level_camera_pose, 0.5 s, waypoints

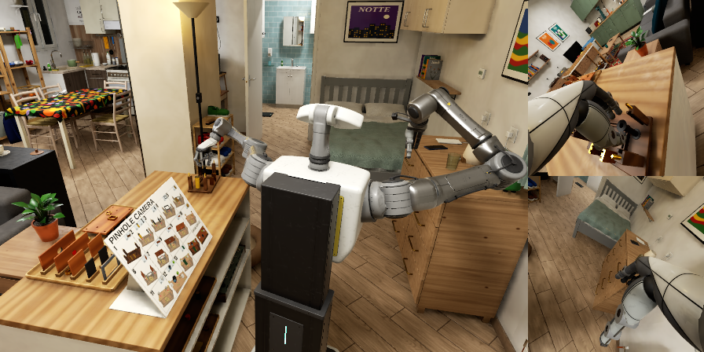R 606 482 1288, 0 100 0, 44 0 90, 104, tips 9 -10 133, 25 112 135, 7 113 135, -11 113 131. L -330 710 1680, -2 100 -9, 83 6 55, 34, tips 14 -26 135, 26 -75 136, 7 -76 136, -11 -43 71. Base. Camera 808, 0 42 91, 100 0 0
R651620572500600500544500590104t500500500i500500500m500500500r500500500 L418677670498600491583506555034t500500500i500500500m500500500r500500500 B500500500

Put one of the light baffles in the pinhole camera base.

L418654670498600491583506555034
